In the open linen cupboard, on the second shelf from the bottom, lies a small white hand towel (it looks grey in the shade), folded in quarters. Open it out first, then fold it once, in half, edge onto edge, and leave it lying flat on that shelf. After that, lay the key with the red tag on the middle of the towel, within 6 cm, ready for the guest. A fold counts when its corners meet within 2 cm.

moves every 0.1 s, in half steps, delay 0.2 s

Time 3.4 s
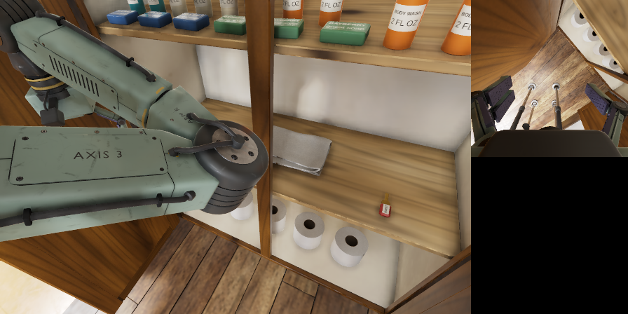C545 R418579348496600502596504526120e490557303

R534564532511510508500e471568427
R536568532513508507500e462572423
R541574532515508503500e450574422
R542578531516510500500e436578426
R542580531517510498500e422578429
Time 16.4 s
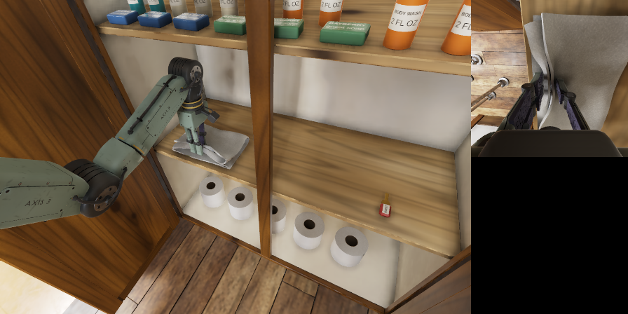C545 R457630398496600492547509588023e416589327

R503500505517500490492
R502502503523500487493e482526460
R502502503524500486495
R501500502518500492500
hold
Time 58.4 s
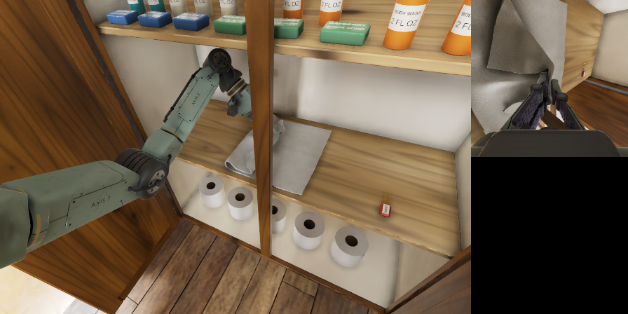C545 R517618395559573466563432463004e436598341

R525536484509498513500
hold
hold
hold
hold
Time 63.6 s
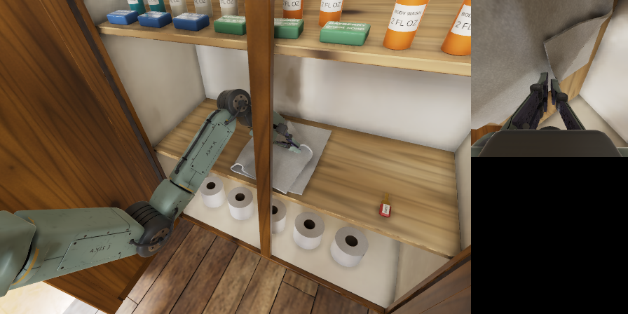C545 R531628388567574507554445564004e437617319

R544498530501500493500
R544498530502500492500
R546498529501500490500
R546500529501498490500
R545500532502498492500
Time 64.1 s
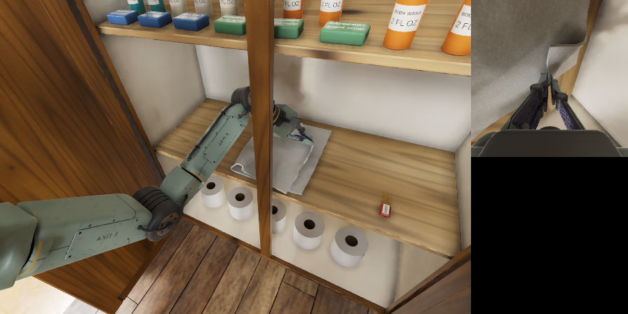C545 R544629397572569508550441563004e443611325

R546498529502500492500
R545496532501500490500
R542496531501500490500
R536490524
R525480516502498495500
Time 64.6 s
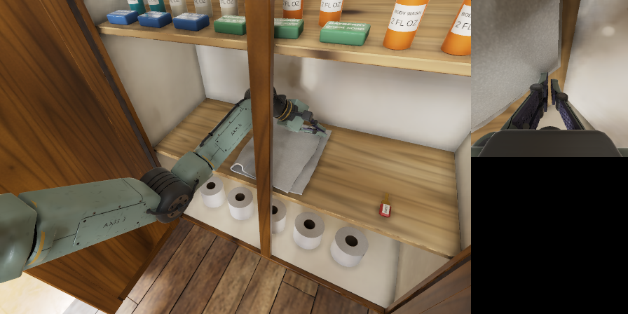C545 R556629405577563508545437563004e450603330

R508468507501500497500
R491464500500502500500
R467462493497504506500
R445470487494508510504
R426478482493512516500
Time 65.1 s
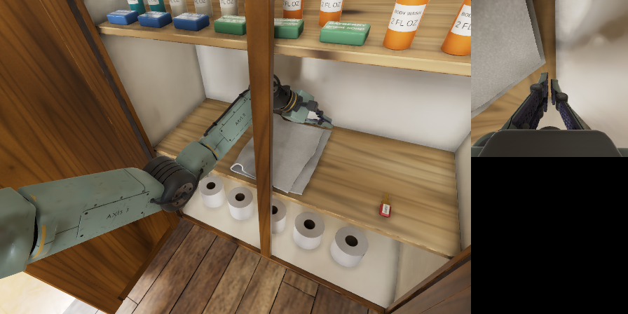C545 R558622407578562508544436562004e454597334

R412486478490514519505
R405488477487516521500
R401490477485516522500e463498520
R399490478486518524500
R404490480488516523500
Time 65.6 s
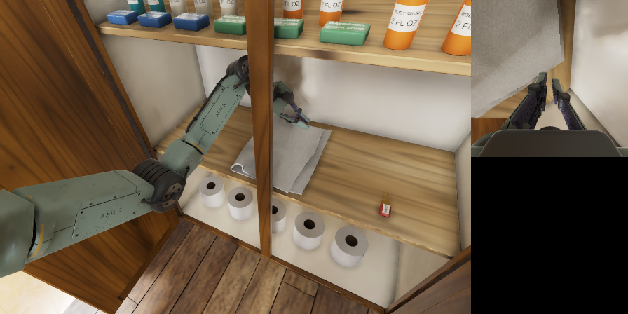C545 R537617402568573495560449562010e446600335

R441494485492512514500
R476498493
hold
hold
hold
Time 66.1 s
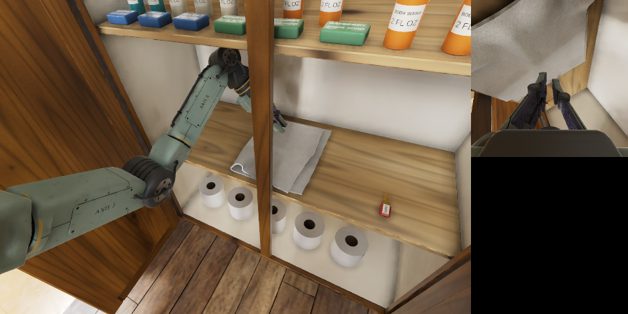C545 R522615399558580484571460559010e440600338

hold
hold
R474502487515504503503
R450506471530506504505
R438506461535508506500
R438506461535510506500
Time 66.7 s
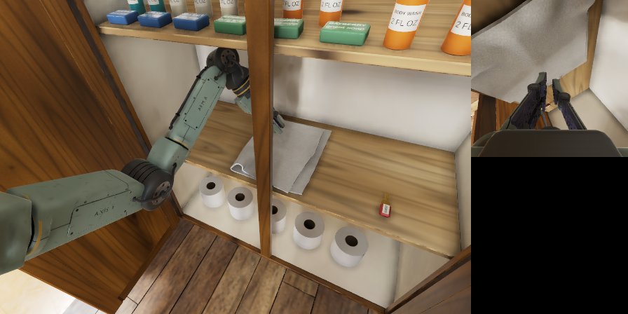C545 R518615397557582488572458554012e439601337

R436504462535510506500
R436506462535510506503
R438506463535510506500
R440506462535510506500
R439504460533510507500
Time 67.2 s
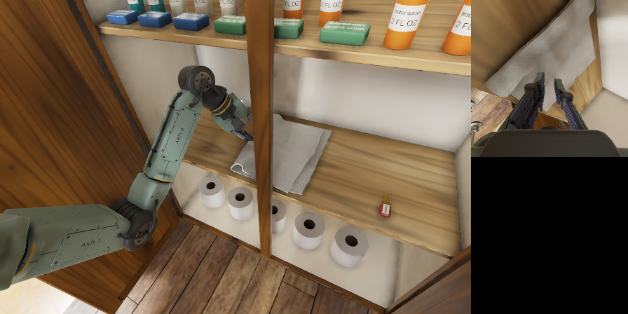C545 R502617387553584512578446533018e427617322

R445504459532512508503
R452504455530514509500
R460502449529518511500
R471500443527520515500
R479500436524522519500
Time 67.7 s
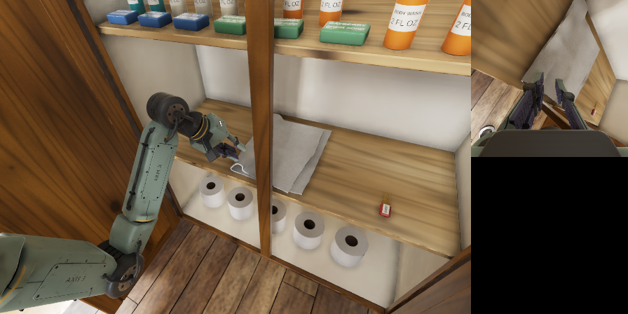C545 R488617376551580531583445507021e420628302

R481500437522522520500
R485500435521524518504
R493498433521524518500
R506500428521522518506
R525500425519520517500
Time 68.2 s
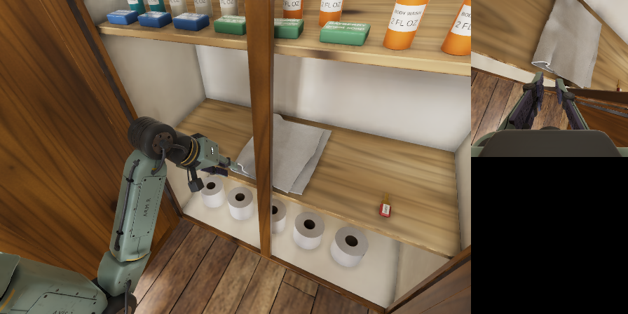C545 R482617359546580539589460479024e420632284

R541502420517518518500
R555502426514512517500
R569502430513510516506
R582502446513506511500
R590504460512502509507
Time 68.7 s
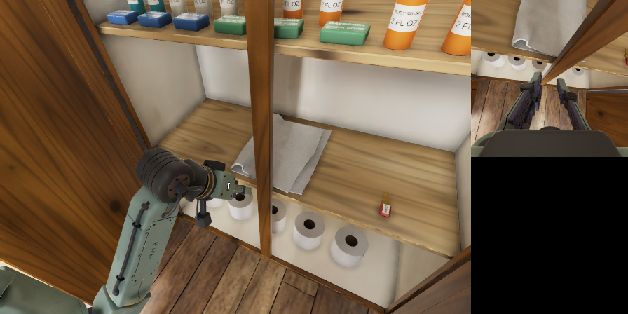C545 R492617340539580545589479460029e420633270

R598504471512496509500
R603504480511494508505
R603504484508494507500
R597502485508494507500
R563500490
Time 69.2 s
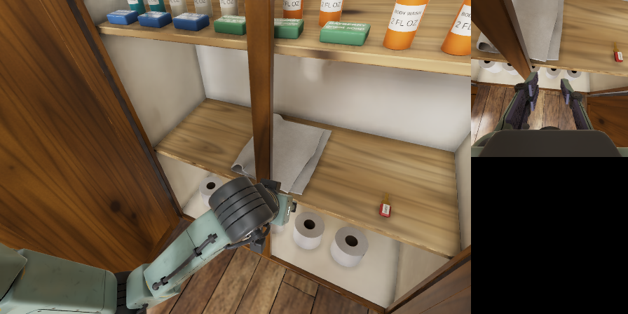C545 R517618331531578555591492460042e428631286

R521500497
R503500501499500498500
hold
hold
hold
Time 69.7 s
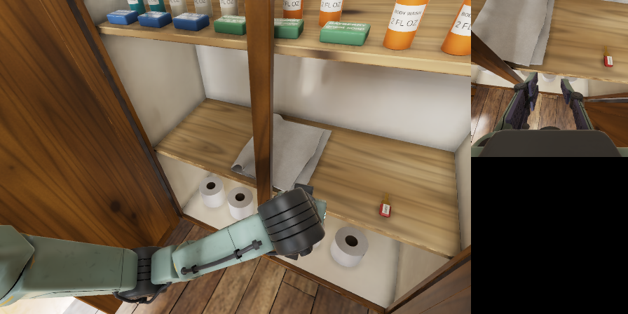C545 R528618329528576558593496462042e439626298

hold
R498502501
hold
hold
hold
hold
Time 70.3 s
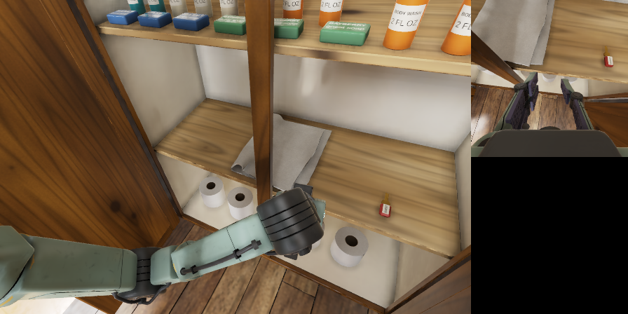C545 R527618329528576558592495462042e438626298

Re501504486
Re503506473
Re502506471
hold
hold
R498500501
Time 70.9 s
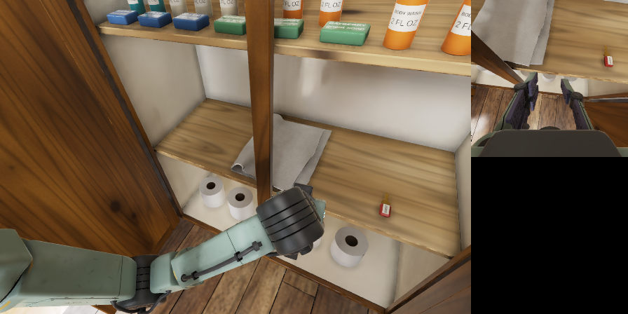C545 R527618329528577558592495462042e439627294

hold
hold
hold
R512506534505496509503
R524512569507492517500
R529514585509490520500
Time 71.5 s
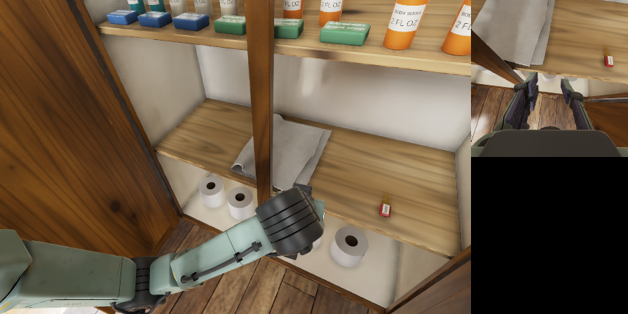C545 R527619329528576558592495462042e439627293

R529512585508490518500
R528512583510490517500
R524512580509490516500
R518512574507492512500
R512510571504496507503
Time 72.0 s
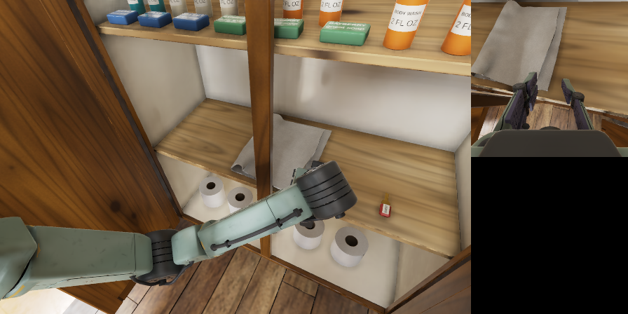C545 R534622350510575566595514471045e449619305

R507508567502498503500
R501506564
R498508563
R497506557
R499502535
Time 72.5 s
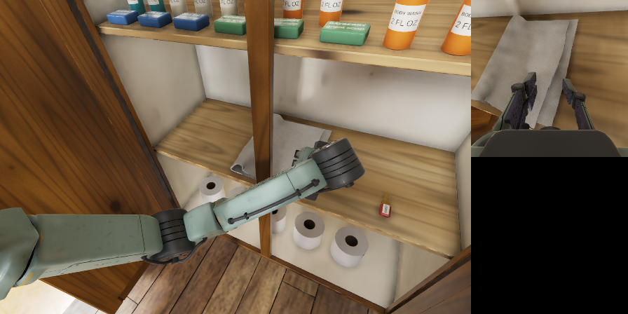C545 R537625368501573568595521476048e454614312

hold
hold
hold
R500502500
hold
R498512497
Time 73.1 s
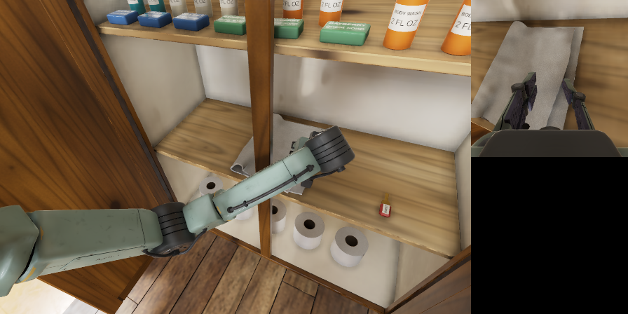C545 R537625376502573568595521475048e453613315

R498522492500498500500
R499526494
R500524496500498500495
R497514499
R496506500500500500490
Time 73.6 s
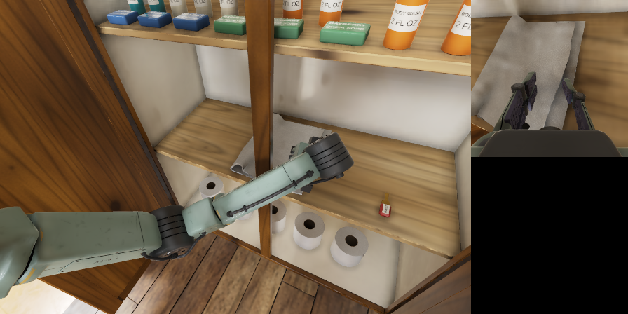C545 R536629375501573568595521476048e453614313

R494500501
R494500501500500500496
R494500501
R496500500500500500495
R496498500
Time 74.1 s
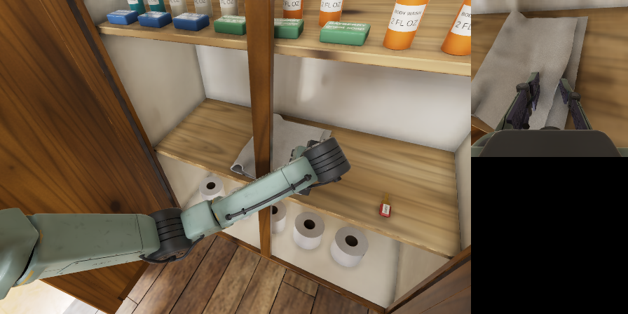C545 R535631375501573568595521477035e451615313

R497498502500500500495
R495498503
R494498501500500500494
R494498501
R495498503500500500490
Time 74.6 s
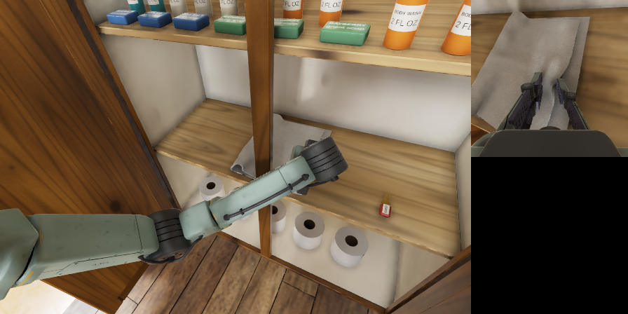C545 R534631375501573568595521476026e451615313

R495498503
R492498502500498500491
R492500502501498502493
R492500502501500502495
R494500501
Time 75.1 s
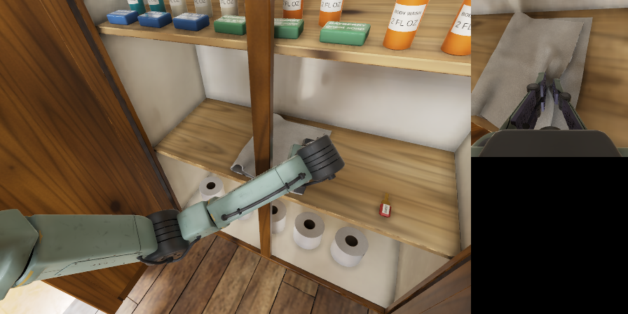C545 R532630376501573568595521477010e450616312

R497498502
R498498501
hold
R500498500
hold
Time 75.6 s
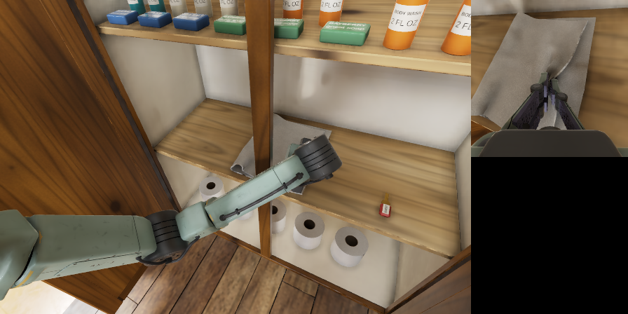C545 R531630376500573569595522477003e449616312

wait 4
R502500499
hold
hold
hold
R503500498
R508500498
R512500498
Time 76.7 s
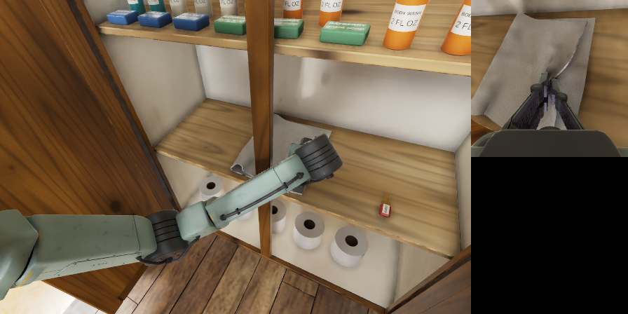C545 R531629376500573569595522477003e449616312

R516500496
R522498495
R526498493
R527500492
R527500492
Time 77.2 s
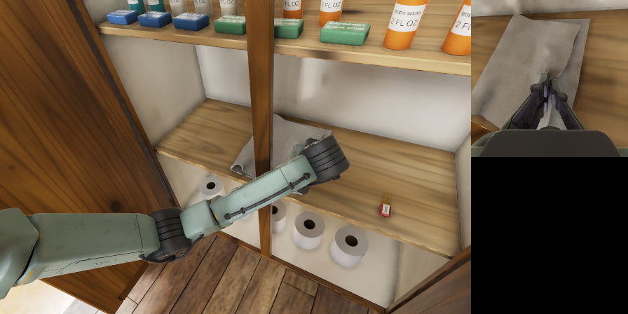C545 R535629375500573569595522477003e452614313

R527500494
R526500493
R516498496
hold
R500500500499500498500
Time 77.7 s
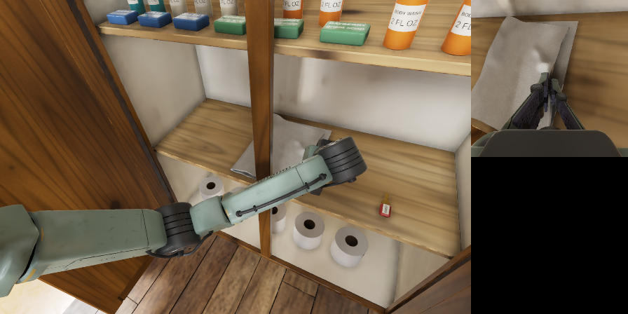C545 R542629373500573569595522477003e457611314

hold
hold
hold
R500500500500500500508
R502500499
hold
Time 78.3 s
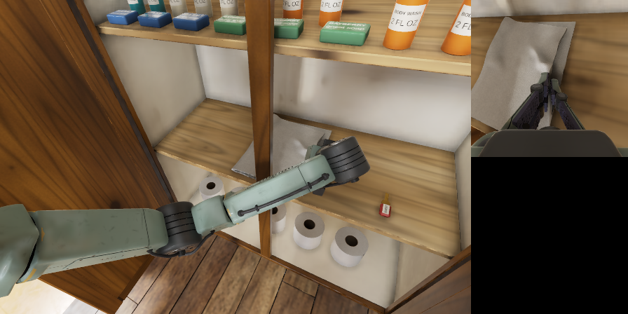C545 R543629373500573568595521477003e458611314

hold
R500500500500500500511
R502496499
R503492498500500500517
R505482497
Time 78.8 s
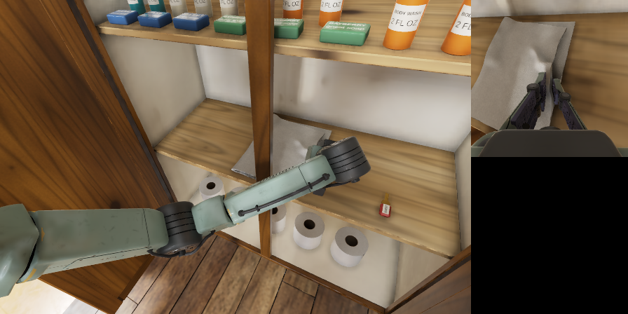C545 R543629373500573568595521477014e458611314

R507474496500500500512
R512466493496502497500
R519464489493502495513
R526464485486502492500
R536466482481502486512
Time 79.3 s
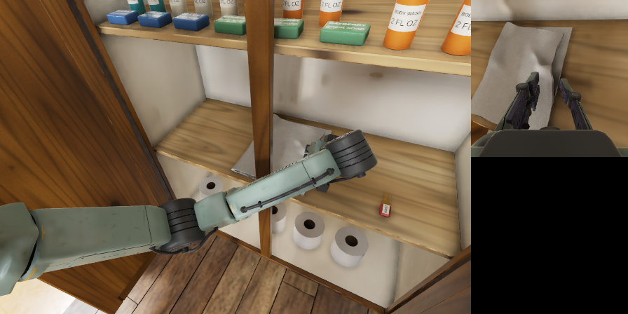C545 R545624372501574568595520476040e460609315

R541470479477502483500
R538474479477504483500
R523486487
R509494495495502496500
hold
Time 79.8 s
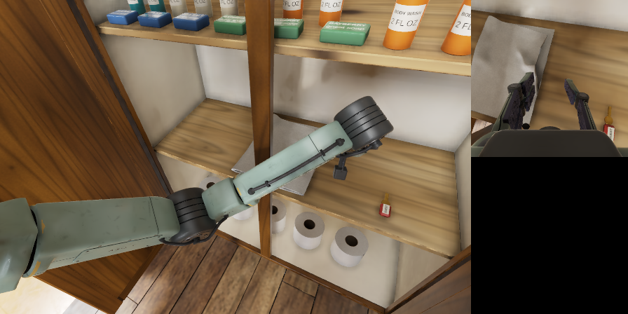C545 R554616367512583555596505472055e466603316

hold
hold
R500514530509492500494
R502526558519486497488
R501530572523484496500
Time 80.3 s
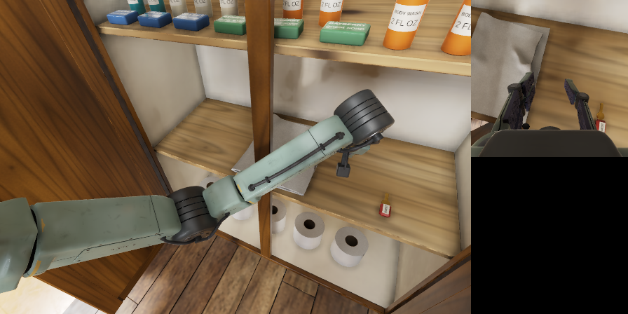C545 R555615366514584553596502472055e467602316

R501526568525486500491
R500522562523488505500
R498520554520490512500
R496514546517492518500
R494510538515494524496
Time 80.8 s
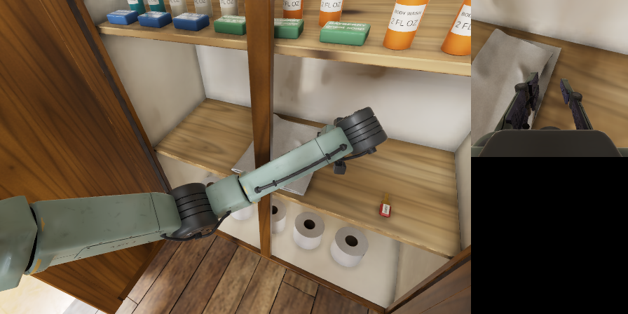C545 R555622383506573569599507485040e467601318

R493510536515494526500
R491508533515496526500
R494504522509498516500
hold
hold
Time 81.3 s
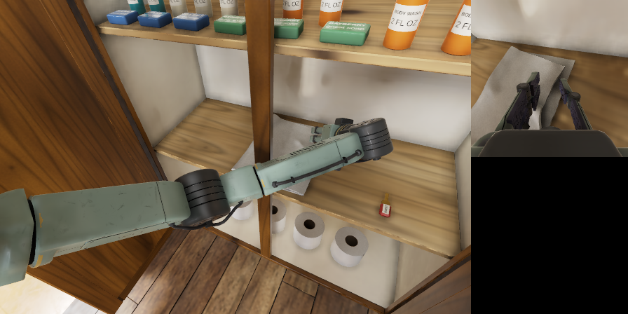C545 R553625393487562578596529493036e475592319

R500498500500500500500
hold
hold
R501512502500498500500
R503524505
R503526505500498500500
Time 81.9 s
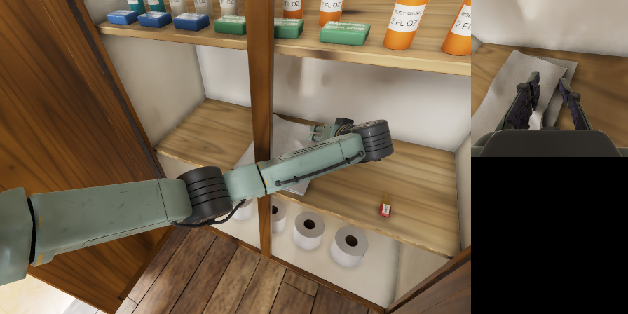C545 R553625394485560578595531494036e475591319

R502522503500498500495
R498514501
R494508501500500500490
R494502501
R494502501500500500495
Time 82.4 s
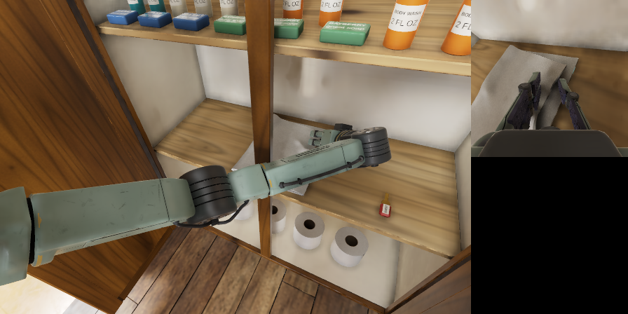C545 R553630395484560578595531496029e478589318

R494500501
R494500501500500500493
R494500501
R494500501500500500493
R494498501
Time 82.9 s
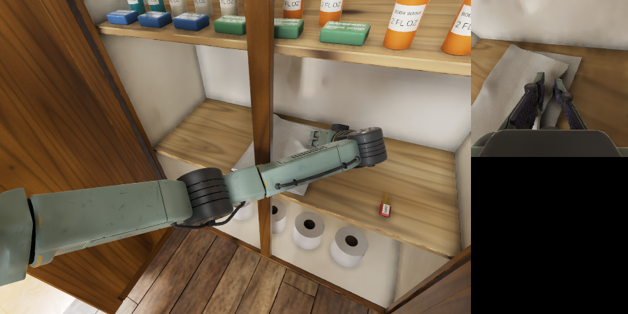C545 R551631396484560578595531496016e476591319

R494498501500500500494
R494498501500500500494
R494500501
R496500500
R496498500
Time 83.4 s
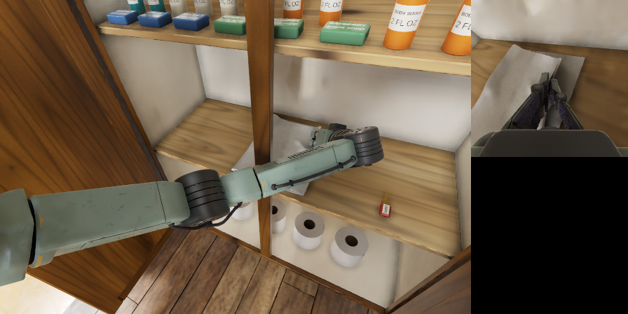C545 R550630396484560578595531495002e474593319

hold
hold
R500500500
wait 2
R509500504
R519500505500502500500
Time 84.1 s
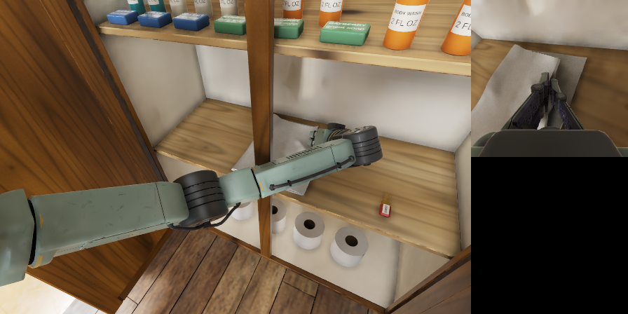C545 R549630396484560578595531495002e473594320

R524498507
R524500507500504500500
R524498507500506500500
R525500504500508500500
R525500504500510500500
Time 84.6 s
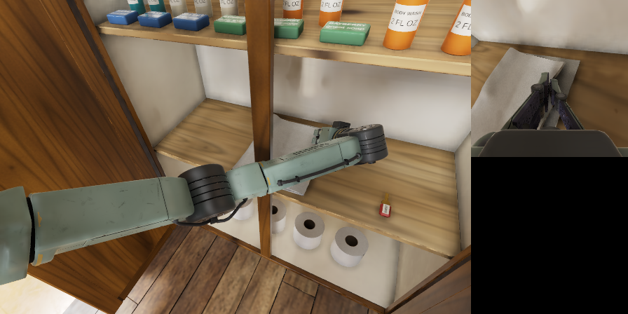C545 R553630397485560579595531494002e477588319

R525500504500510500500
R527500503499510498500
R524498503499510498500
R514500501
hold
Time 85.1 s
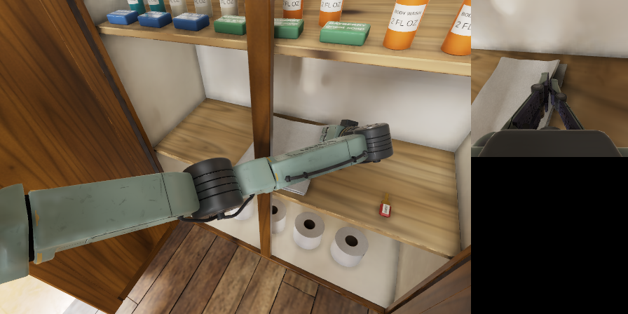C545 R560630399491560579594531487002e481584318

R501500502
hold
hold
hold
R500500500500500500509
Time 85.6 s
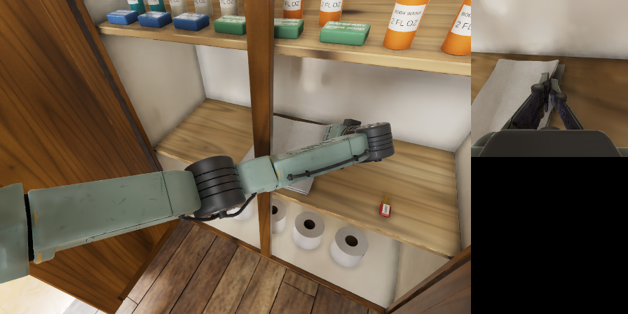C545 R562630399493560580594531484002e482583318

hold
hold
hold
hold
hold
R501498497500500500511
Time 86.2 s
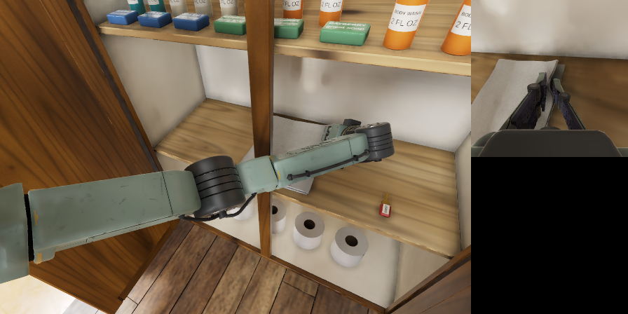C545 R562630399493560580594531484011e482583318

R501494497
R499488494500500500516
R499480489
R500472479499500498510
R499466469495502496500
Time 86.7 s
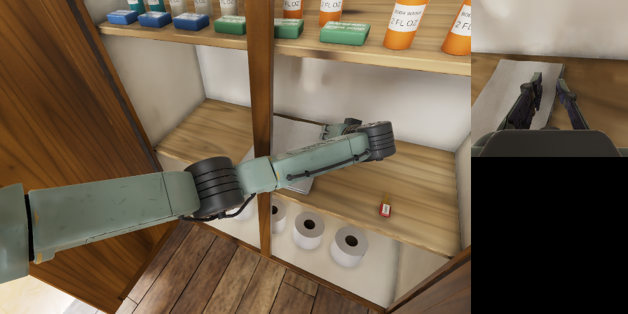C545 R562628398494560579594531484030e481584318

R499468457489504492511
R500470443482504487500
R501472431477504483510
R502476426473506481500
R504478420472506479510
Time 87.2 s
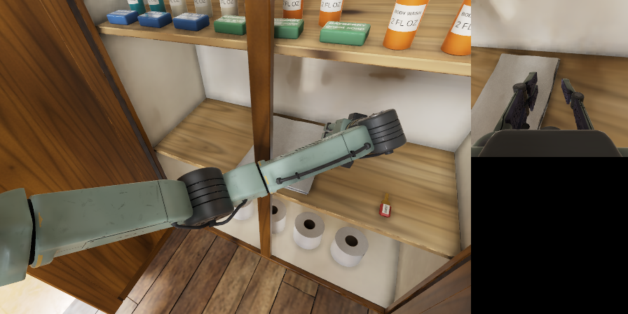C545 R562619387501568573595522479045e476591319

R504480420473506481500
R503484435478504485500
R503492469487502493500
hold
hold
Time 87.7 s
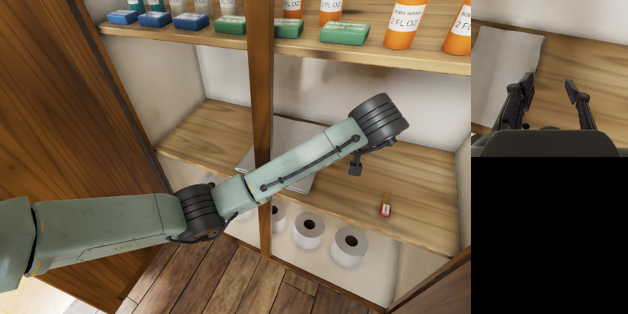C545 R562614368517580557596501471057e471599315

hold
R514510463508506502497
R528522427516512505496
R537528406520516507500
R536526412520516507497
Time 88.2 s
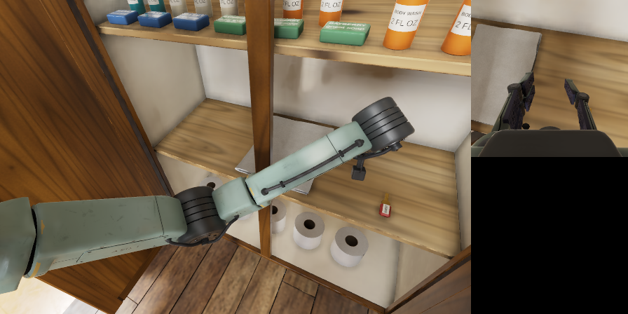C545 R565615363517579559595503468054e471600314

R536526409520516507500
R534528413520516507497
R535528410520516507500e513502470
R534524417517514506500e517498472
R523514446512510505500
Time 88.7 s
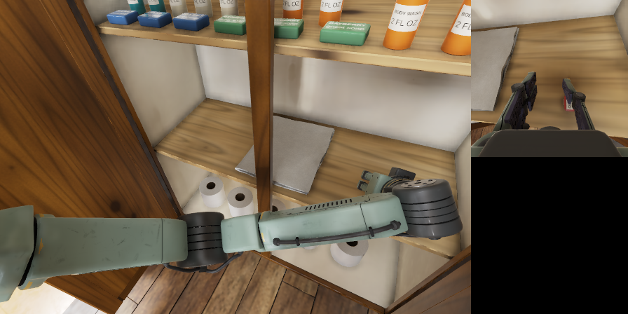C545 R574623340522569570589516457048e473604304

hold
hold
hold
hold
R506512506
R513524511
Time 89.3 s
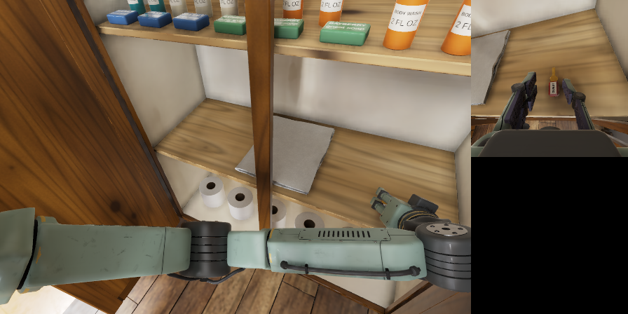C545 R578625331524564573586522453048e476604300

R512528509
R507524505500500500496
R504516503
R503512501499500498487
R500506500
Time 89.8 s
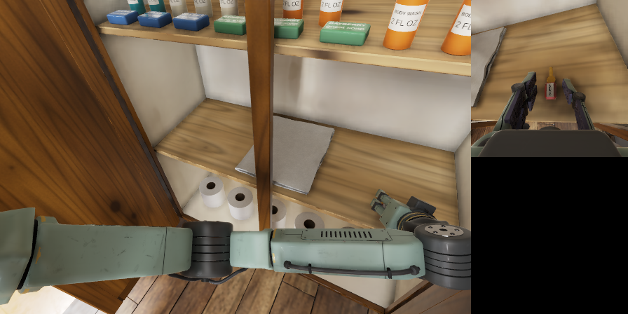C545 R580630332523564573586522454048e477603300

R500504500
hold
R500502500500500500492
hold
hold
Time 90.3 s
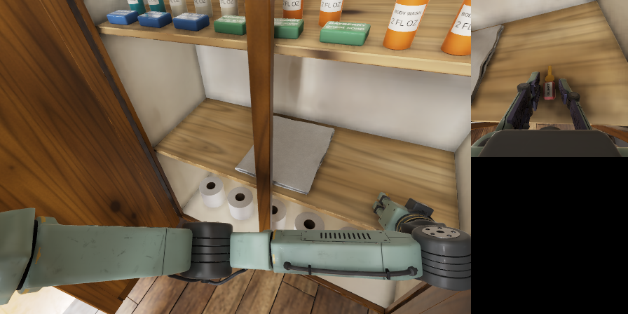C545 R580632333524564573586521453035e476603299

hold
R500500500500500500494
hold
hold
hold
